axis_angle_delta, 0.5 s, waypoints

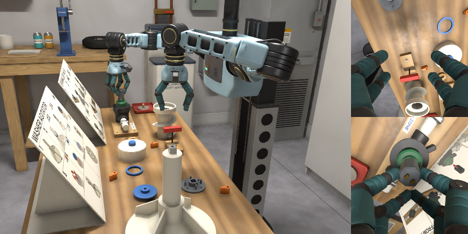R 506 -135 156, 0 0 -100, 82 57 0, 21, tips 19 -18 130, 19 19 130, -19 7 129, -19 -2 129. L 370 300 229, 0 0 -100, 97 -25 0, 59, tips 19 38 131, 19 -38 131, -19 -38 131, -19 38 131. Base. Camera 636 1230 568, -26 -89 -37, -96 27 2

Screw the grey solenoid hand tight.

right position: -0.7 -0.3 0.1; rotation: 0.00 0.00 -1.00 21.6; gripper: 0.6; thumb: 0.0 1.8 -0.8; index: 0.0 -2.9 -1.4; middle: 0.0 -2.5 -1.6; ring: 0.0 2.3 -1.6
left position: 0.0 0.0 0.0; gripper: 6.0; thumb: 0.0 0.0 0.0; index: 0.0 0.0 0.0; middle: 0.0 0.0 0.0; ring: 0.0 0.0 0.0
base: 0.0 0.0 0.0
